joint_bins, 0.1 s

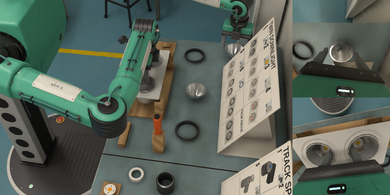R joints 84 17 -87 106 84 -93 -91, 490 21 887, 0 0 -100, 0 100 0, 55. L joints 81 20 -78 42 -102 90 -79, 807 251 852, 0 0 -100, 98 -17 0, 87. Torso joints 563. Base. Camera 738 -957 1868, -18 65 -74, 98 19 -6

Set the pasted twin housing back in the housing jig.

128 128 128 128 128 128 128 104 128 128 128 128 128 128 128 201 128 128 128 128
